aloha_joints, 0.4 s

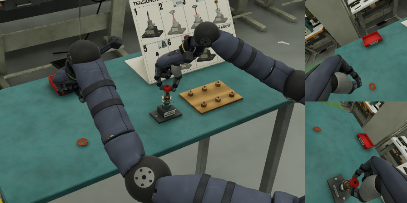R joints 80 4 -47 60 46 -83 16, 701 1 110, 0 0 -100, 91 42 0, 11, tips 11 28 125, 18 63 126, 6 45 70, -10 41 63, -21 41 56. L joints 89 31 -49 52 61 -82 16, 736 291 182, 1 -18 -98, -100 0 -1, 0, tips 14 -42 125, 17 -52 126, 7 -45 65, -10 -43 57, -22 -42 52. Torso joints 551. Base. Camera -94 804 852, 60 -56 -58, -67 -74 3
[1.561, 0.539, -0.849, 0.905, 1.070, -1.435, 0.285, 0.00, 0.014, -0.042, 0.125, 0.017, -0.052, 0.126, 0.007, -0.045, 0.065, -0.010, -0.043, 0.057, -0.022, -0.042, 0.052, 1.395, 0.069, -0.824, 1.039, 0.799, -1.452, 0.272, 0.11, 0.011, 0.028, 0.125, 0.018, 0.063, 0.126, 0.006, 0.045, 0.070, -0.010, 0.041, 0.063, -0.021, 0.041, 0.056, 0.551, 0.000, 0.000, 0.000]

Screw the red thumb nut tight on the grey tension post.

[1.561, 0.539, -0.850, 0.904, 1.070, -1.434, 0.285, 0.00, 0.015, -0.051, 0.122, 0.018, -0.043, 0.123, 0.007, -0.045, 0.064, -0.011, -0.042, 0.058, -0.021, -0.042, 0.052, 1.395, 0.069, -0.824, 1.039, 0.798, -1.453, 0.274, 0.19, 0.017, 0.023, 0.125, 0.014, 0.068, 0.126, 0.006, 0.045, 0.069, -0.010, 0.041, 0.063, -0.021, 0.041, 0.055, 0.551, 0.000, 0.000, 0.000]
